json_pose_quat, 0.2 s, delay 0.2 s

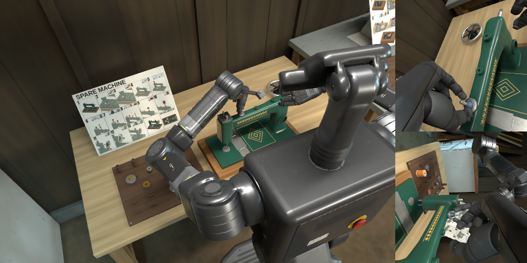R 400 -213 280, 66 32 -68, -27 94 19, 10, tips 15 29 124, 15 64 125, 6 43 75, -10 40 66, -22 39 59. L 471 -74 244, 0 1 -100, -71 71 1, 7, tips 15 -30 125, 16 -60 126, 7 -44 67, -10 -41 60, -22 -40 54. Base. Camera -245 318 1036, 64 -18 -75, -36 -93 -8
{"right": {"position": [0.400, -0.213, 0.280], "rotation": [0.375, -0.091, 0.912, 0.139], "gripper": 0.010, "thumb": [0.015, 0.029, 0.124], "index": [0.015, 0.064, 0.125], "middle": [0.006, 0.043, 0.075], "ring": [-0.010, 0.040, 0.066], "little": [-0.022, 0.039, 0.059]}, "left": {"position": [0.471, -0.074, 0.244], "rotation": [0.002, -0.382, 0.924, 0.004], "gripper": 0.007, "thumb": [0.015, -0.030, 0.125], "index": [0.016, -0.060, 0.126], "middle": [0.007, -0.044, 0.067], "ring": [-0.010, -0.041, 0.060], "little": [-0.022, -0.040, 0.054]}, "base": [0.000, 0.000, 0.000]}

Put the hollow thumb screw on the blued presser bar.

{"right": {"position": [0.400, -0.213, 0.281], "rotation": [0.375, -0.091, 0.912, 0.138], "thumb": [0.015, 0.030, 0.124], "index": [0.015, 0.065, 0.126], "ring": [-0.010, 0.040, 0.065]}, "left": {"position": [0.471, -0.073, 0.243], "gripper": 0.018, "thumb": [0.015, -0.023, 0.125], "index": [0.015, -0.070, 0.126], "middle": [0.006, -0.042, 0.073], "ring": [-0.010, -0.041, 0.064], "little": [-0.022, -0.039, 0.060]}}
